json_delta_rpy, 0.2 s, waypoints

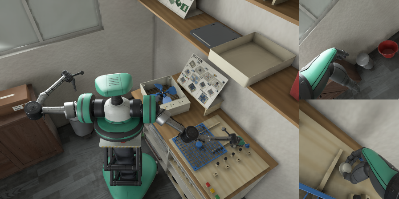R -3 -860 816, 1 0 -100, 51 -86 1, 27, tips 15 25 124, 24 67 126, 6 67 125, -9 40 60, -21 40 54. L 365 404 1096, 0 0 -100, -91 -42 0, 96, tips 15 12 123, 21 -106 124, 4 -106 125, -13 -107 122, -28 -104 102. Base. Camera -842 -217 2271, 67 1 -74, 1 -100 -1

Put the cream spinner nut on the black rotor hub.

{"right": {"position": {"x": 1.2, "y": 1.8, "z": 34.7}, "grip": 0.13, "thumb": {"thumb_x": 1.0, "thumb_y": 14.0, "thumb_z": -3.0}, "index": {"index_x": -1.0, "index_y": -9.0, "index_z": -2.0}, "middle": {"middle_x": 0.0, "middle_y": -4.7, "middle_z": -1.7}, "ring": {"ring_x": -1.0, "ring_y": 1.0, "ring_z": -2.0}, "little": {"little_x": 0.0, "little_y": 1.0, "little_z": -2.0}}, "left": {"position": {"x": -0.1, "y": 0.4, "z": -0.1}}}
